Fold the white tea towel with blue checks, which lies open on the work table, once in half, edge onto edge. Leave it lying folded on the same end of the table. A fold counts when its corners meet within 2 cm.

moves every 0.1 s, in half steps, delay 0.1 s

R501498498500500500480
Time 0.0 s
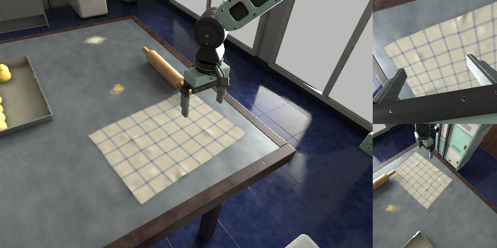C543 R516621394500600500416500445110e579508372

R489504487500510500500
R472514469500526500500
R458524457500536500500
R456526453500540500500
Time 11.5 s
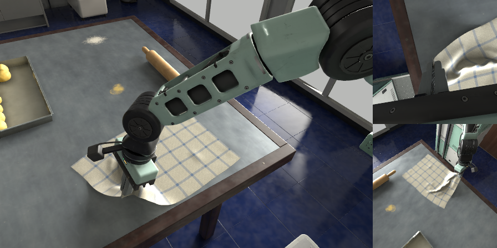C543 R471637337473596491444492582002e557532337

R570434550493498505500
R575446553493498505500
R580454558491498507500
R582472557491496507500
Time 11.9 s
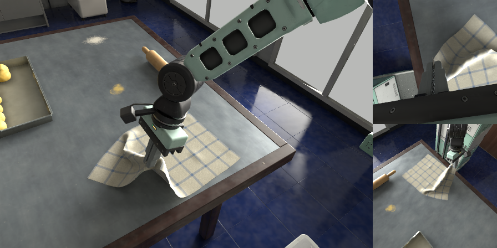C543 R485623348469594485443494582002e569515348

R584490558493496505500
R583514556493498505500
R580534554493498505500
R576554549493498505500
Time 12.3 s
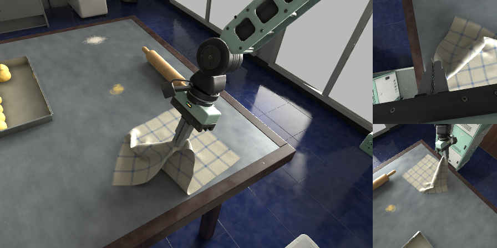C543 R501621360466592479441496581002e579505363

R573566545491498507500
R571570541491498507500
R568566542493498505500
R561558538493498505500
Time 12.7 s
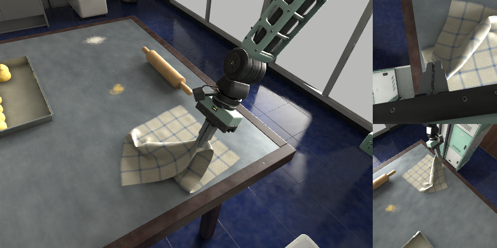C543 R516633370462589474441498580002e584510387

R552548530493498505500
R531528518
R511510504
hold
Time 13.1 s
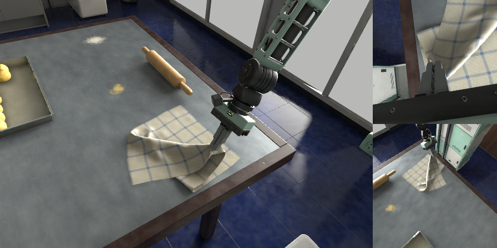C543 R526643376460586469440500580002e592520409

R501500498
hold
R504504500498500503500
R512518503491498511500
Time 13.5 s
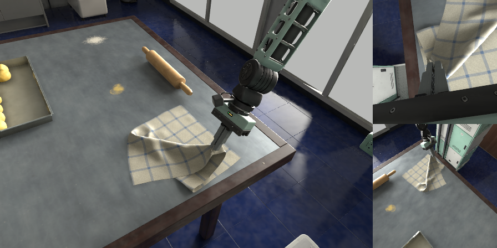C543 R526643376460586469439500580002e592520409

R518530508483498520500
R519532511479500527500
R519530511477500531500
R519532511477500531500
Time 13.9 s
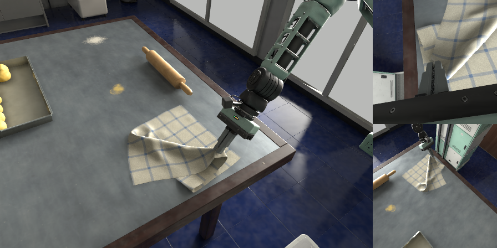C543 R529649378449576460439501579002e605538430

R520534509478500529500
R518532508481500528500
R518530508482500527500
R517526507484500523500
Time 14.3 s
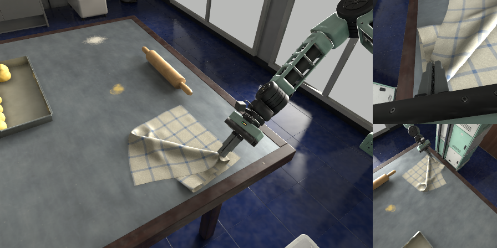C543 R533656381436558450438500579002e627568445

R511520504488500516500
R506510501492500509500
hold
hold
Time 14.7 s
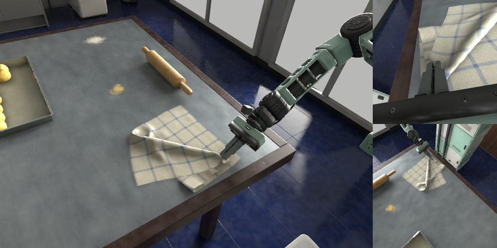C543 R535660382430547446439500579002e639585446

hold
hold
R501500498
R499500497
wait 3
R499500497501500498540
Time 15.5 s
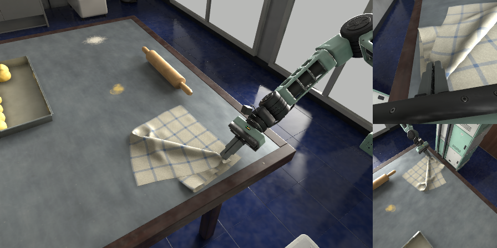C543 R535660382430547446439500579002e639585446

R499500497501500498540
R501500498500500500540
R501500498502500501540
R500498500502500501540
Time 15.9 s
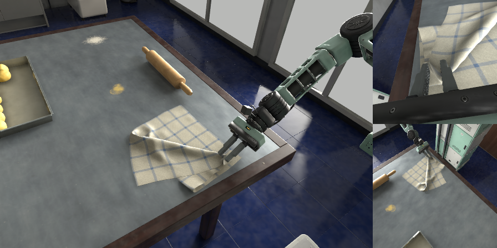C543 R535660382430547446439500579036e638585446

R499498497500500500537
hold
hold
hold
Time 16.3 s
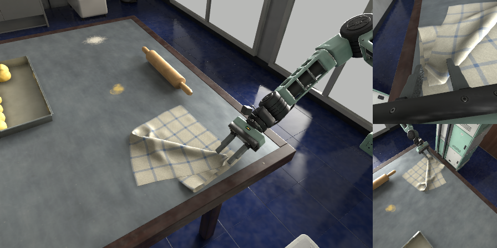C543 R535660382430547446439500579054e639585446

hold
R501498498
R504496493
R508496486
R510496483
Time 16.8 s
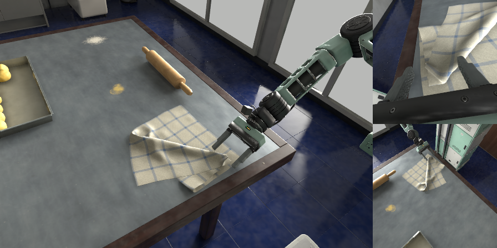C543 R535660381430547446439500579079e639585446

R513490486
R518474501
R518456517502498501500
R507442532505496499500
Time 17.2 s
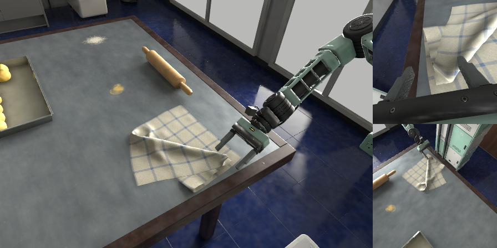C543 R538658380430547446439500579079e642584446

R493438535509492496500
R476450532518484492500
R463466527527480490500
R449476516531476490500
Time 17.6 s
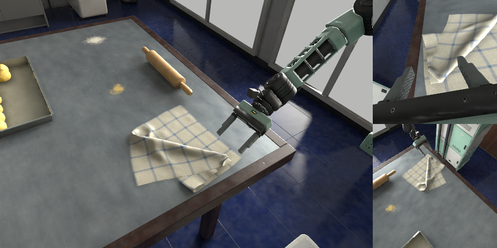C543 R537647387435553445434496575079e637563445

R444482504531476490500
R443490490531476490500
R446494482531478490500
R447498476532478489500
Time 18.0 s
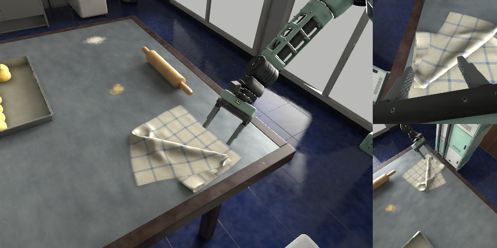C543 R527643388448568449422486561079e613541434

R446502473532478489500
R447502471531478490500
R450502471531476490500
R450502471532476489500
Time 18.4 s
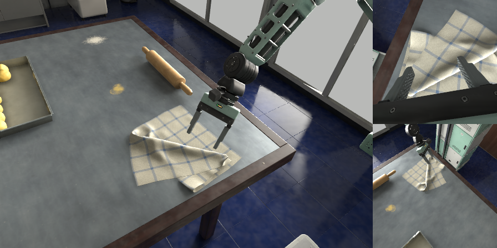C543 R516644383460581457412480544079e591529416

R450504471532478489500
R450504471531478490500
R450502471531478490500e434496394
R448504470532478489500
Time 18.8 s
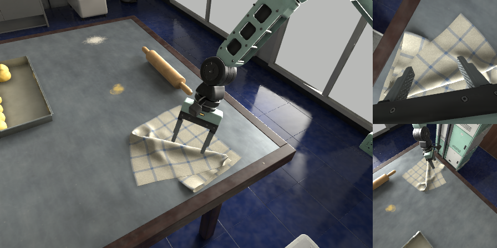C543 R505645377472591471405479525079e575524394

R449506468532478489500
R452510467531476490500
R455512467531476490500
R456514468531478490500
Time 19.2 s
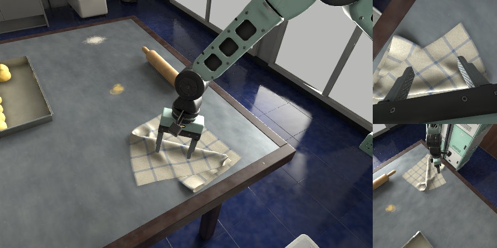C543 R495646371483598487402483504079e563526372

R457518466531478490500
R458522464531478490500
R461524463531476490500
R464526463531476490500
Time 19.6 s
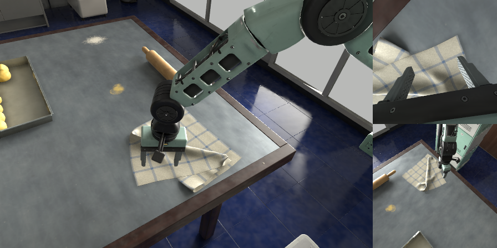C543 R486650364490599506401491486079e555534354

R470524468528480491500
R482514480519488495500
hold
hold
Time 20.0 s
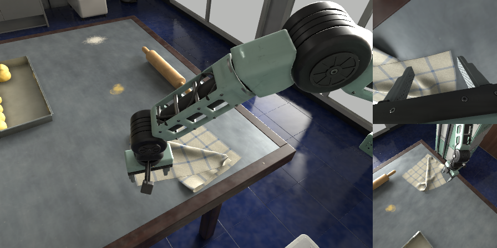C543 R480655358494597523404501472079e551545340

hold
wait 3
R503498502
hold
hold
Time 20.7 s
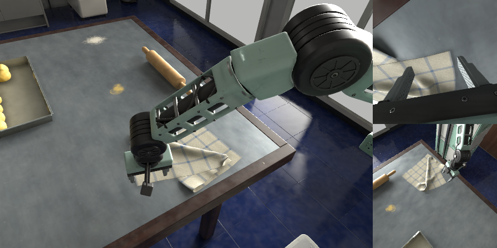C543 R480654358493597524404501471079e551545340

hold
R497506505513498505496
R495512513529498510500
R494518515538496511500
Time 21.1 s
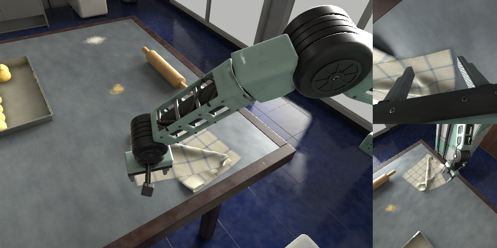C543 R480655359491595529404500471079e551545338

R494518515537496512500
R494522510533496510500
R496522507529496510496
R498514503519498507500
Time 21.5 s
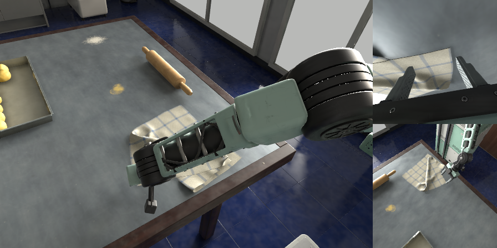C543 R478660362483585551405500469071e552553323

R500504500510500503496
R500498500502500501500
R503498499500500500496
R503498499
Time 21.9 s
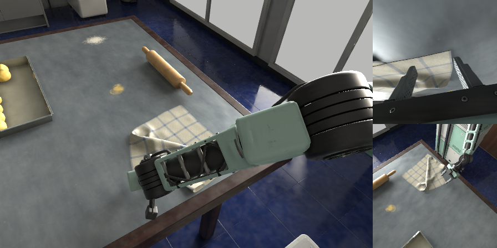C543 R478661363481581555405500468063e552557317

R501498498500500500496
R500502500
R500508500500500500496
R502512501
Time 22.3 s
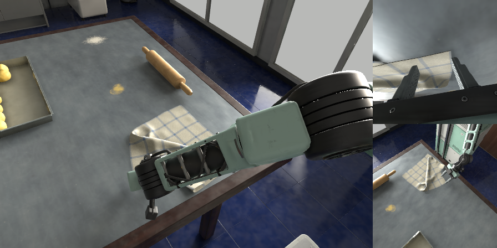C543 R478661362481581555405500468055e552557317

R501510498500500500496
R501510498
R501510498500500500496
R502512501
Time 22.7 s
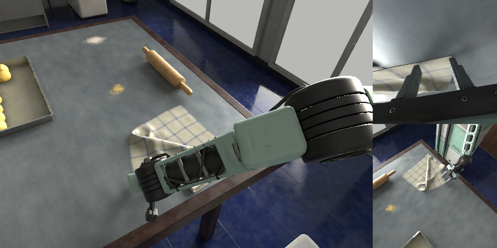C543 R478664362481581555405500468047e552559317

R503498499
R503498499
hold
hold
hold
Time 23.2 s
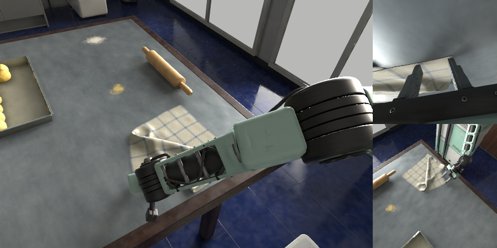C543 R478664362481581555405500468047e552560317

hold
R500502500
R500504500
hold
R503504499
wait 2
R504504500500500500496
R508504502
R510504503
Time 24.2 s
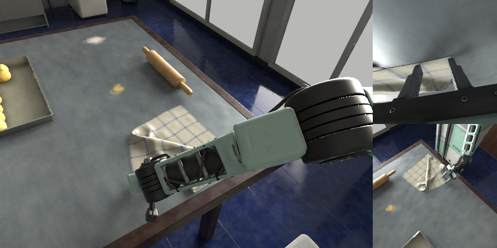C543 R478664362481581556405500468047e552560317

R508504502
R509504501
R509504501500500500496
R511504502
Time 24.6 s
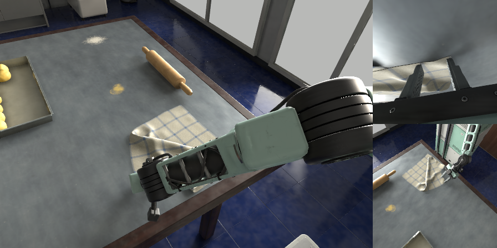C543 R479664363481581556405500468043e552559316

R511504502498500499496
R511504502
R508504502500500500496
R509504501500500500500
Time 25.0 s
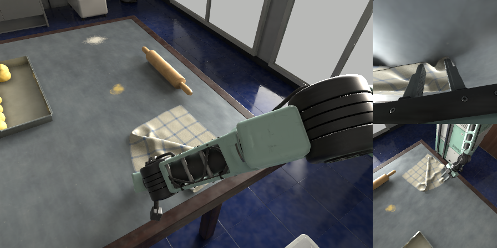C543 R481664363481581555405500468035e553558316

R509504501500500500496
R511504502
R510504503500500500496
R510504503
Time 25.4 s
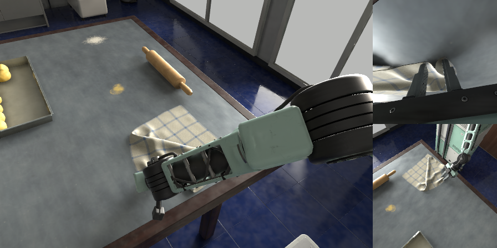C543 R482664364481581556405500468027e553557315

R508504502498500499496
R506504501
R504504500500500500496
hold
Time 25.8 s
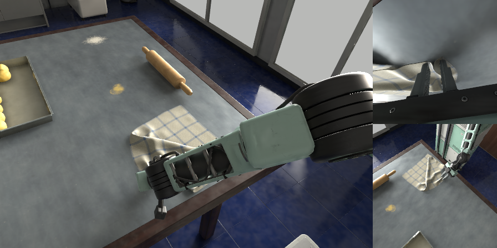C543 R483664364481581555405500468019e553557315

R503504499500500500496
hold
R502504501498500499497
hold
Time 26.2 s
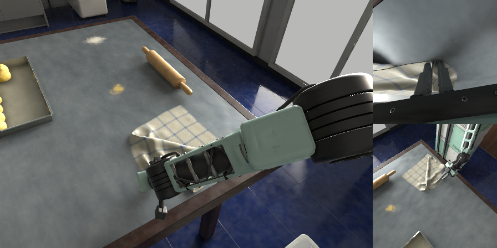C543 R483664364481581556405500468011e553557315

R502504501500500500497
hold
R503504499
hold
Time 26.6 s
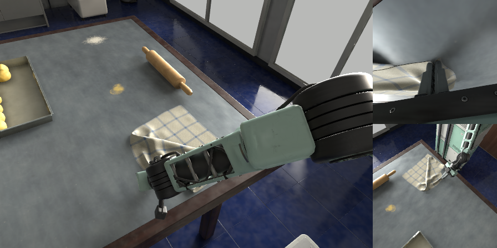C543 R483664364481581555405499468002e553557315

R503504499500500500497
hold
R502490501
R501466503499500497505
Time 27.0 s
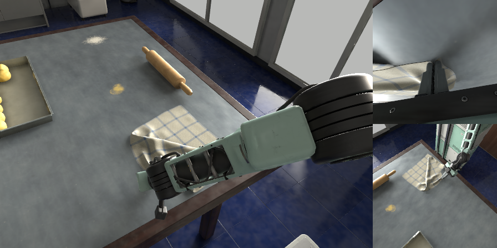C543 R483664364480581556405499468002e553557315

R500444507495504501500
R502438508485506505500
R505446512476510509500
R507456516470512512500
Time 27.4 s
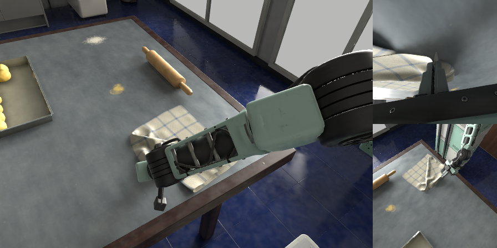C543 R483655365481583552405497470002e555548318

R510464522466514515500
R514470524463516515500
R515478530463516515500
R518486533464514514500
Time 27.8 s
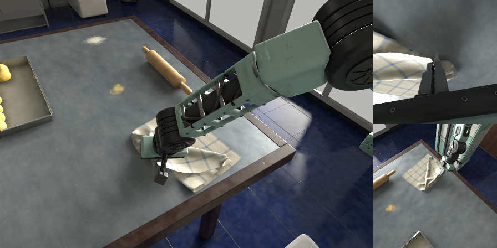C543 R485648369477591534403482481002e557534333

R519494534464514514500
R521500535464514514500
R522504534463516515500
R522506534463516515500
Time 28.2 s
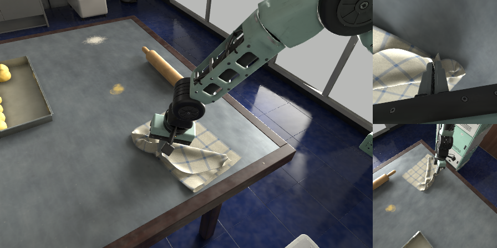C543 R488646376470594514405470497002e560526356

R520506533464514514500
R522508534464514514500
R523508532463514515500
R525508533463514515500
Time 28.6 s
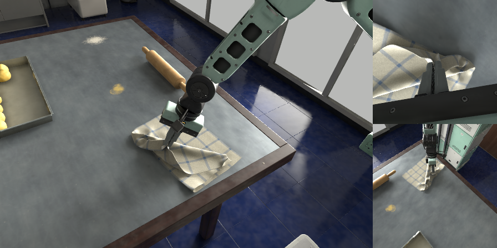C543 R492648383462592494408463515002e567526383

R523508532463514515500
R524508530463514515500
R526508531463514515500
R527508530466514515500
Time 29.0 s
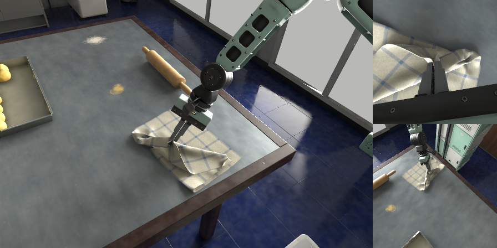C543 R497649390451584476415460535002e581535412

R525508529466516515500
R525508529463516515500
R526508531463514515500
R525508533463514515500
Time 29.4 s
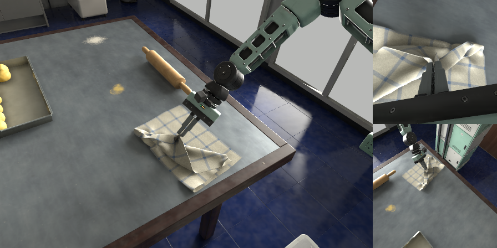C543 R502651397440571463424463553002e599552432

R521506531465514517500
R520508533465516517500
R517510550474512513500
R518516573485506505500
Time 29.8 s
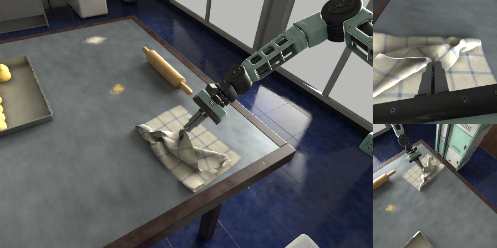C543 R506653404429554454433471568002e618574443

R513514568
Re513514501
R501500505
hold
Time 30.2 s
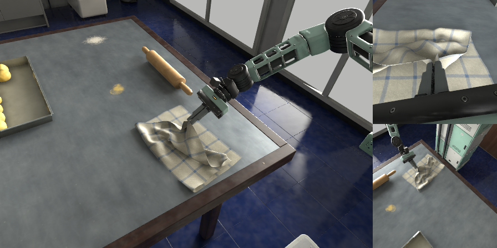C543 R509655416427549452436474572002e624582445

hold
hold
hold
R499498495
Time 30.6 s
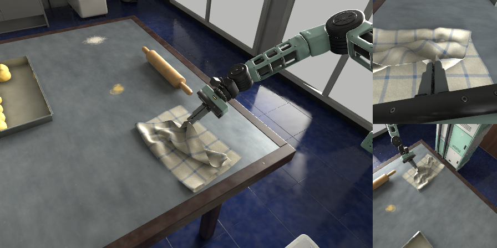C543 R509655416427549452436474572002e624582445

hold
hold
hold
R497486517
R497478537
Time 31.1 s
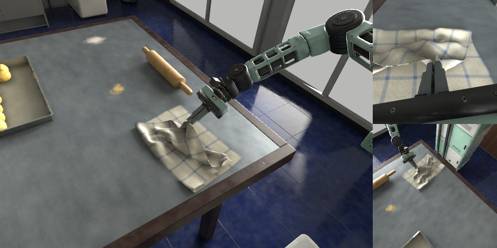C543 R508655415427549452436474572002e624582445

R492484560
R488498567
R483512564
R483522553
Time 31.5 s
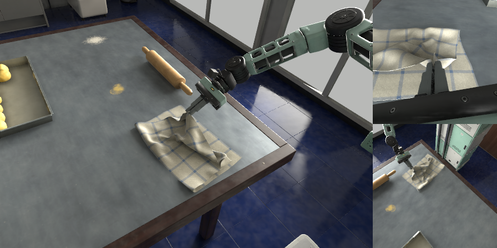C543 R507653426427549452435474572002e622581444

R485526538
R490522529
R494512515
hold
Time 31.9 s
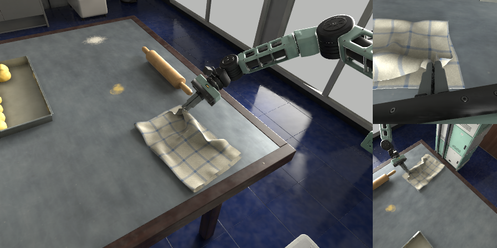C543 R504658435427549452436474572002e618586443

hold
hold
R500498500500500500540
R500498500500500500540
R499498497500500500540
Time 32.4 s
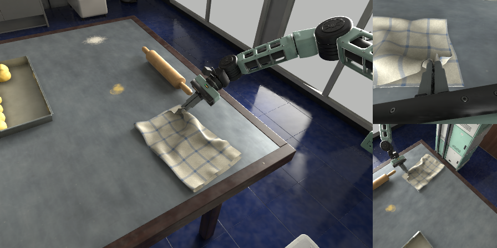C543 R503658436427549452436474572002e617587443

R499498497500500500540
R501498498500500500522
hold
hold
